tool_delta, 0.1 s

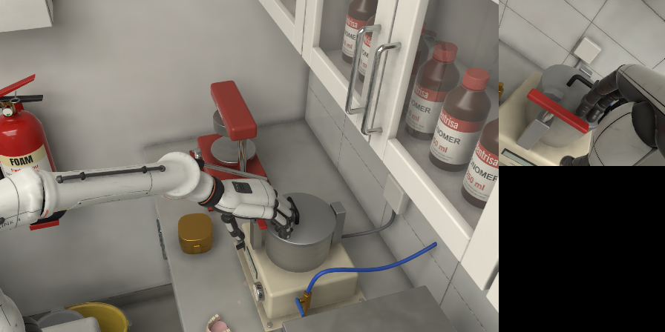R 28 890 819, 18 98 7, 94 -19 29, 68, tips 21 21 177, 30 109 177, 6 112 178, -18 113 173, -39 116 155. Camera 1130, 1 65 76, 100 -1 0

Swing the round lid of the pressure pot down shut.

R500498507502499500502t500500500i501504501m500500500r500500500l500500500
